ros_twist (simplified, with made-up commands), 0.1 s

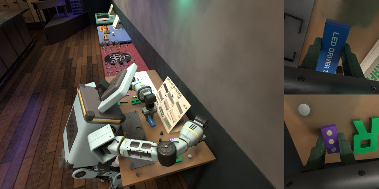R 611 -392 84, -1 -1 -100, 10 100 -1, 23. L 433 -64 89, -1 0 -100, 100 -3 -1, 35. Base. Camera 29 -819 1018, 33 71 -62, 90 -43 -2

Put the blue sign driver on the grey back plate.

right_twist: {linear: {x: -0.001, y: 0.000, z: 0.019}, angular: {x: 0.00, y: 0.00, z: 0.00}}
right_gripper: {position: 0.000}
left_twist: {linear: {x: -0.005, y: 0.002, z: 0.010}, angular: {x: 0.00, y: 0.01, z: 0.08}}
left_gripper: {position: 0.000}
cmd_vel: {linear: {x: 0.000, y: 0.000}, angular: {z: 0.00}}
